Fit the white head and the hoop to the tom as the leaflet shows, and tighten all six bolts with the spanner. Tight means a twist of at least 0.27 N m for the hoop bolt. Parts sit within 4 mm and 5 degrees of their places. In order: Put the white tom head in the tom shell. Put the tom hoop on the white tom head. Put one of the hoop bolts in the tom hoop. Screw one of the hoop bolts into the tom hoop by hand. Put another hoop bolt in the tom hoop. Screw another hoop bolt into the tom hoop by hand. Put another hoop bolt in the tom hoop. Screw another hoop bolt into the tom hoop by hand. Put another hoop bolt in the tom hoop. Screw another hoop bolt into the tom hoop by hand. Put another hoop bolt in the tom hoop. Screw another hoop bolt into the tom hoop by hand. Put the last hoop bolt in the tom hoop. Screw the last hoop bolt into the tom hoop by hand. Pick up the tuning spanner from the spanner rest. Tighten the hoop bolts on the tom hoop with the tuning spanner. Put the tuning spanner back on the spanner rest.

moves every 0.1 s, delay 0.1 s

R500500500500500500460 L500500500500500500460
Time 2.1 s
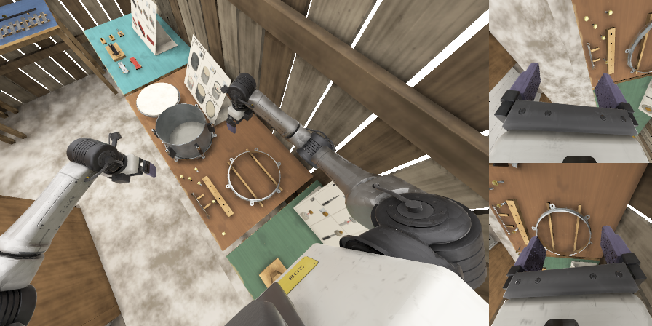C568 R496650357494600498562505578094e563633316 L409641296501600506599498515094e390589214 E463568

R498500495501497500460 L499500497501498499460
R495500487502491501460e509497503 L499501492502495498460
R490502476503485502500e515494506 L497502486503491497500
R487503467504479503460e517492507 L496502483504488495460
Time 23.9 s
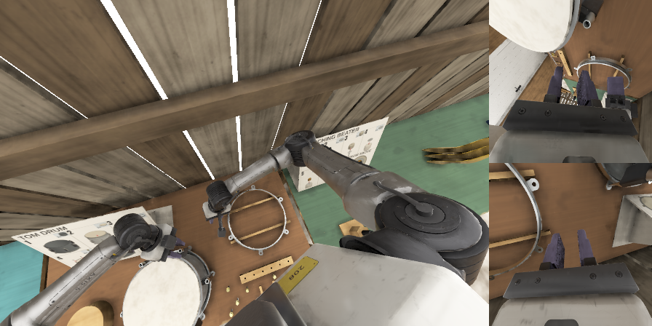C568 R471685263480592465413467463025e550630316 L448660235538586465513533594026e383598183 E463568

R562514523509489496500 L551524516508519504500
R564509523511489496500 L550528512510520505500
R563506524512489496500 L548532507513520507500
R562506525512490496500 L546536503515519507500
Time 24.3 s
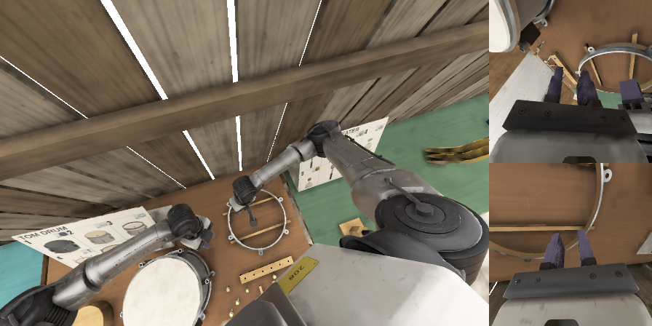C568 R498690273490597476419478445025e569624322 L470672241521592467539523589026e393609206 E463568

R561506523512490497500 L542537498517518507500
R560505522512490497500 L537536496518516507500e531526519
R552504519510492497500 L529531496516513506500
R543504516508493497500 L522525497513511505500
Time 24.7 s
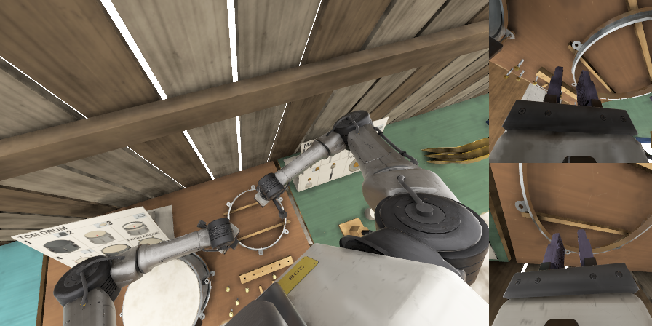C568 R525693283497600492428493431025e589615324 L487688240504599488559507580026e408621218 E463568

R531503512506495498500 L515518496509508504500
R521501508505497499500 L510512497506505502500
R510500504 L504506499504502501500
hold
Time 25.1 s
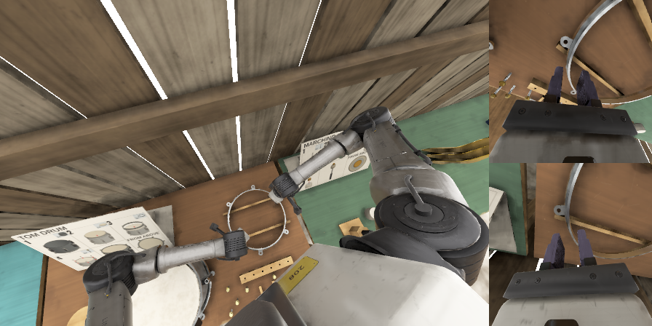C568 R537693288500600501433500426025e600610323 L493695239499600500567501574026e415628221 E463568

hold
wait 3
R499500501
hold
hold
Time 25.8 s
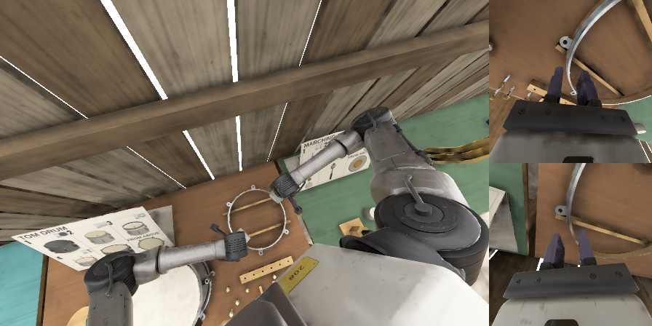C568 R537693288500600501432500426025e600610323 L493695239499600501567500574026e416628220 E463568

hold
R499511500500499500500 L499510500
R499521500 L498520500
R499523500 L498522499e504505497
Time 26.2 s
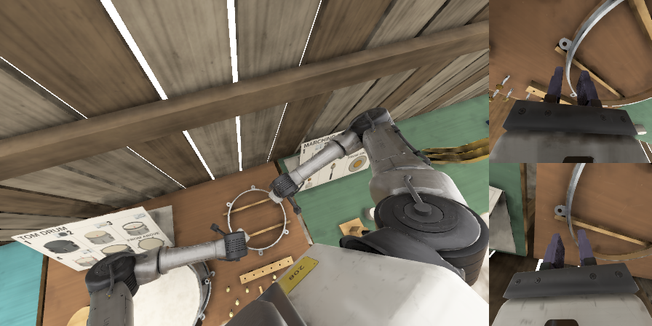C568 R536697288500600501433501426025e600611323 L493698239499600501567500574026e416629220 E463568

R499519500 L499519499
R500516500 L500516500
R501513499 L501514499
R501507500 L500508500
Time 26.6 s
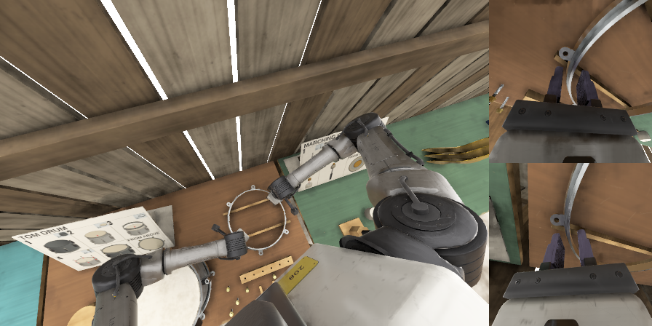C568 R536705288500600501433500426025e597615322 L493706239499600501567500574026e418632218 E463568

hold
hold
R500500500500500500474 L500500500499500500474
hold
hold
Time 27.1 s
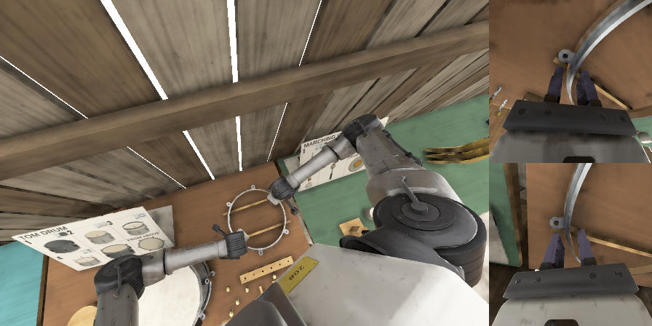C568 R536706288500600501433500426025e597616321 L493707239499600500567501574026e419632218 E463568

hold
hold
hold
hold
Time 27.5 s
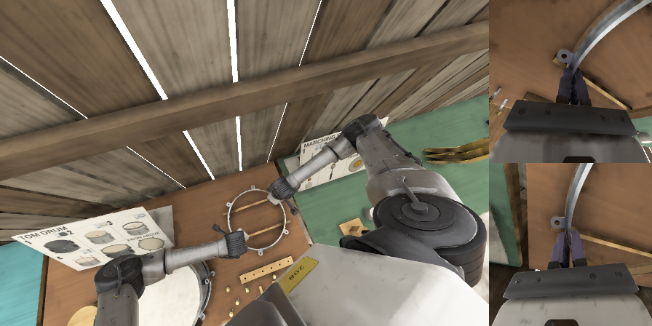C568 R536706288500600501433500426005e597616321 L493707239499600500567501574004e419632218 E463568

hold
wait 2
R500493500 L500492500
R499485500 L499484500
R498481501500500500500 L497479501
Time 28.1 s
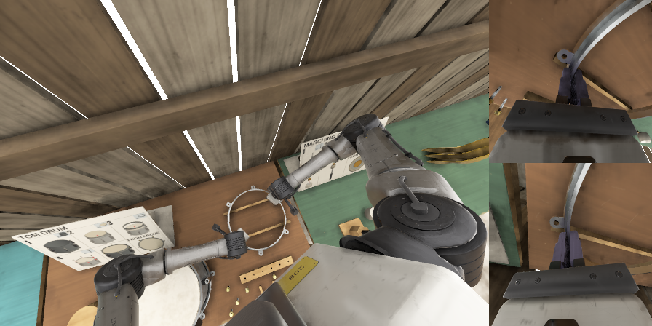C568 R536705288500600501433500426004e597615321 L493706239499600500567501574004e418632218 E463568

R496482500499501501500 L494478502499502501500e491487508
R493483498497503501500 L487476503497504502500e488481511
R488483498496504502500 L481472506496505502500e484477510
R483482497494505503500 L474467508494506503500e481471510
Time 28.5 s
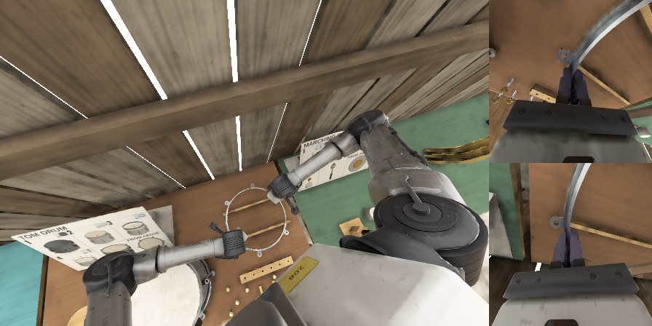C568 R535697288499600499431498428004e598612323 L490697239497600498569503572004e414627221 E463568

R481482496493507503500 L470463510493508503500e479466510
R479480496493507504500 L468462511493508503500e479464509
R478479494493507504500 L468464509493508503500e480465506
R478479489494508503500 L467468506494508503500e479466499
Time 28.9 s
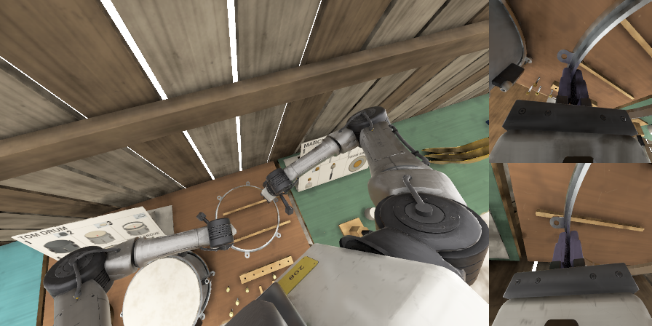C568 R527689286493599489424488436004e597611324 L478682243492599489576513564004e406613225 E463568

R476480484496508501500 L465472502496509502500e477467492
R475481478498508500500 L463478495498509500500e475471482
R475482474499508499500 L463484491500509498500e474473474
R476483471501508497500 L464490487501509497500
